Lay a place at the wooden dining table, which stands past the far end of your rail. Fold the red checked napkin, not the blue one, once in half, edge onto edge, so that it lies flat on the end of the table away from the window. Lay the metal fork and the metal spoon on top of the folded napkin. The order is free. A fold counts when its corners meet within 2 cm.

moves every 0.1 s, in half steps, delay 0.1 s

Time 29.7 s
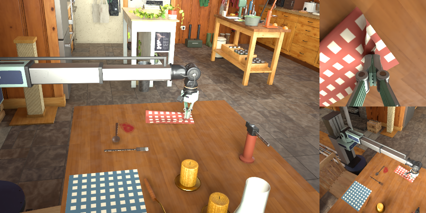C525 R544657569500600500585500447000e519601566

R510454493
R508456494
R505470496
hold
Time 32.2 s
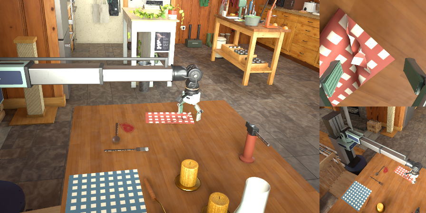C525 R545658567500600500576500435096e520602564

R497496499492502493500
R496494497483502483500
R495490498476502473500
R497490499473500471500
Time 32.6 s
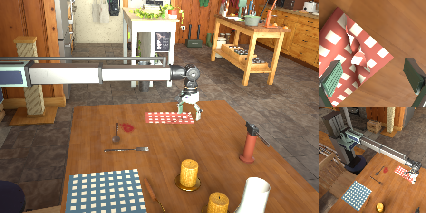C525 R545658566506600495575493434096e518602566

R498492501472500469500
R498494501472500469500
R498498501475500470500
R500500500479500474500
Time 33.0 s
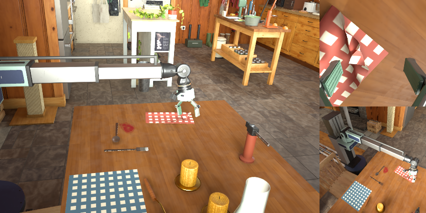C525 R544656566523595480572469437096e508602573

R502500499486500484500
R502500499
hold
hold
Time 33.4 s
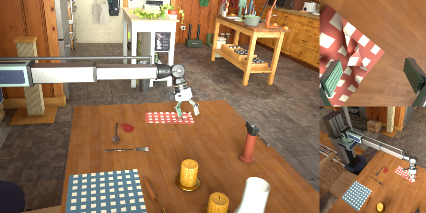C525 R545656566531591472568458440096e502605578

hold
R506500495
R513500490
R517496485501498497500
R517490485
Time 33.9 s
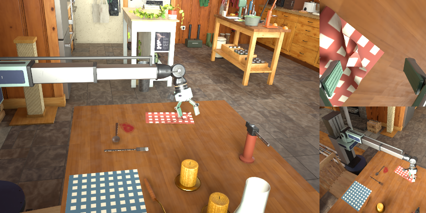C525 R545656566531591472568458440096e503605577

R516484486
R514482487500500500500
R509488491
hold
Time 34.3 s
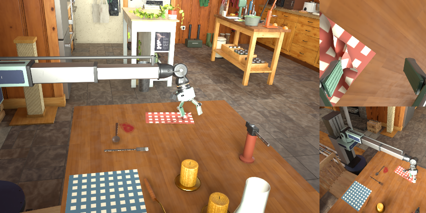C525 R548654563533591473568458441096e505603575

R501498497
hold
hold
hold
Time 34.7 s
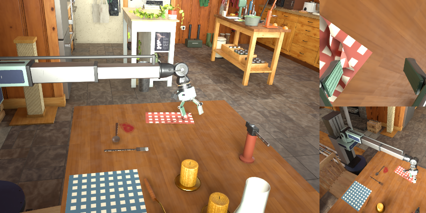C525 R549653562532591473568458441096e506602574

R492504511503500505500
R482508517508502512500
R479518521516502521500
R482526517521500526500
R492532506519500522500
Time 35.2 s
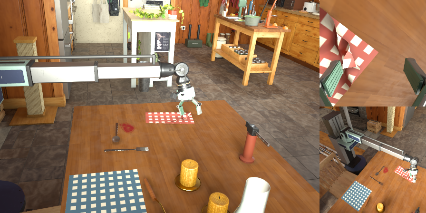C525 R546655565525594477571466438096e508602574

R500530500514500516500
R506520495
R510510493
R511502490
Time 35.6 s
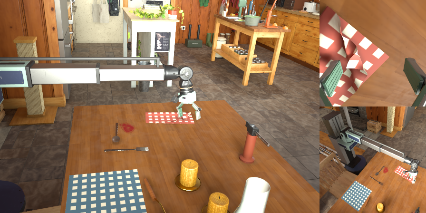C525 R546659565517597485573477436096e511604571

R511500490
R510500489
R509500491
hold
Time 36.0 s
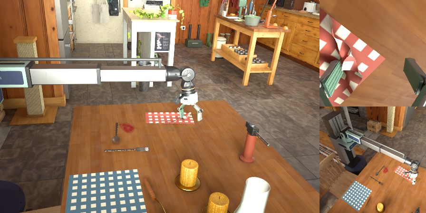C525 R548660564517597485573477436096e513605569

hold
R502498499
hold
hold
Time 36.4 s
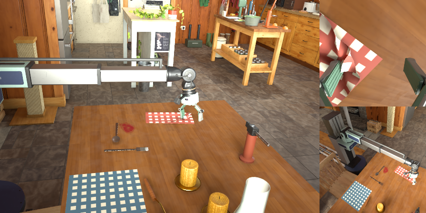C525 R548660563517597485573477436096e514605569

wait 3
R505498496499498498500
R509496491
R514494487
R516494486499500498500
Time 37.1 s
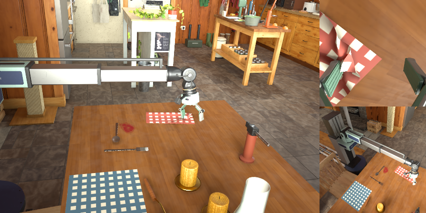C525 R549659562518597485574477436096e514604568

R516494486
R515496489
hold
R505498497
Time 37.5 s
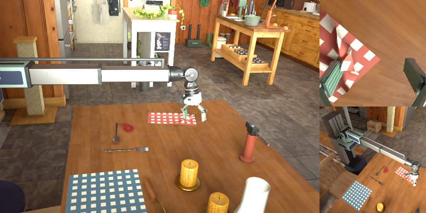C525 R552658560518597484573476436096e516604566

hold
hold
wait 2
R497480499
R496458500500502500500
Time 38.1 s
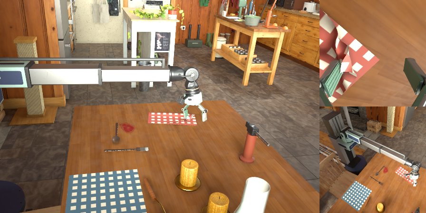C525 R552658560518597484573476436096e517603566

R488442499504512498500
R483442497505524497500
R475450494508536498500
R469456490510542498500
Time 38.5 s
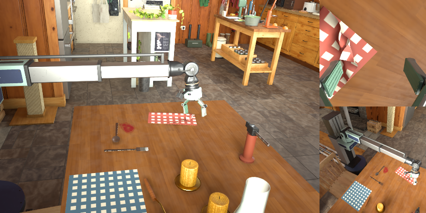C525 R550649559518597485568477430096e515594565

R459466488510544498500
R451476485512546497500
R443484483512546497500
R437490479510546498500
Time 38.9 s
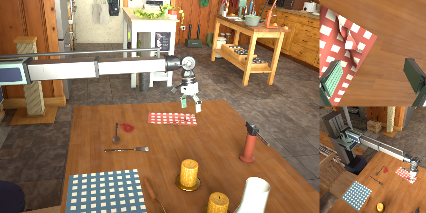C525 R545644558516598486550480416096e511590563

R431494475510546498500
R429498476511546499500
R426498475511546499500
R429500476509546500500
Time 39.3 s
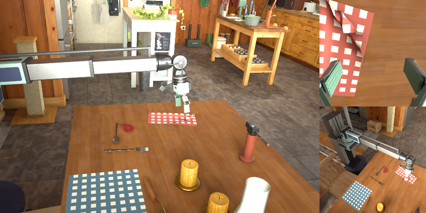C525 R533643554514598488525485404096e501589559

R429500476508546498500
R429500476508546498500
R429500476509546500500
R427500477509546500500
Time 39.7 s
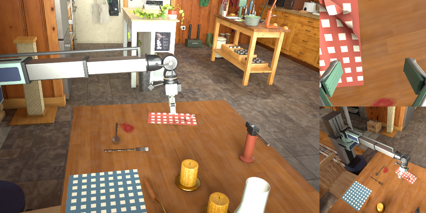C525 R521642550512599490498490401096e490589554

R429500476509546500500
R427500477507546501500
R429498476507548501500
R429500476507548501500
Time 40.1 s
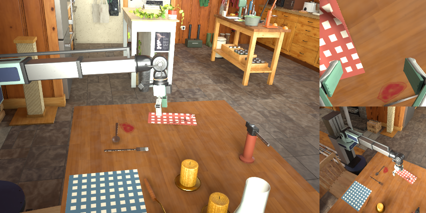C525 R509642546510599492471495404096e479589549

R428500474507548501500
R428500474507546501500
R429498476507546501500
R427498477505546502500
